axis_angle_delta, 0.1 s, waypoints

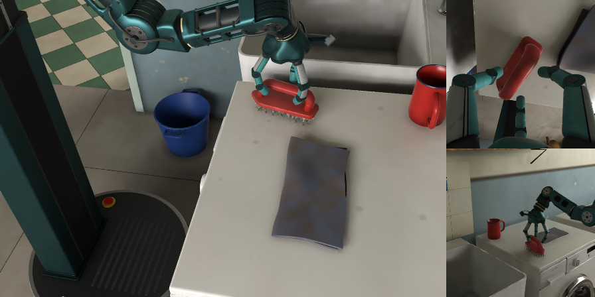R 557 60 83, 0 0 -100, -29 -96 0, 70, tips 0 -44 152, 37 21 152, -37 21 152. Camera 672 -850 807, -20 68 -70, 97 22 -7

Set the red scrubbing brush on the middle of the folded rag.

position: 0.0 0.0 -0.2; rotation: 0.12 -0.98 -0.15 0.2; gripper: 6.9; thumb: 0.0 0.0 0.0; index: 0.0 -0.1 0.0; middle: 0.0 -0.1 0.0
